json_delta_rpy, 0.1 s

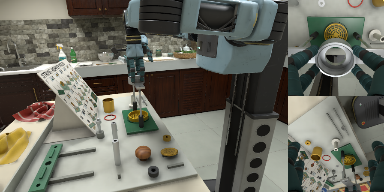R 378 -294 251, 9 24 -97, -94 35 0, 112, tips 18 -66 131, 19 66 131, -19 66 131, -19 -66 131. L 404 -5 217, 0 0 -100, 17 -99 0, 51, tips 19 32 130, 19 -35 131, -19 -35 131, -19 34 131. Base. Camera 398 680 377, -3 -94 -34, -100 5 -4

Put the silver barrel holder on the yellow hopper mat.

{"left": {"position": {"x": -0.7, "y": 1.1, "z": -1.8}, "grip": 0.32, "index": {"index_x": 0.0, "index_y": 0.0, "index_z": -1.0}, "middle": {"middle_x": 0.0, "middle_y": 0.0, "middle_z": -1.0}}}
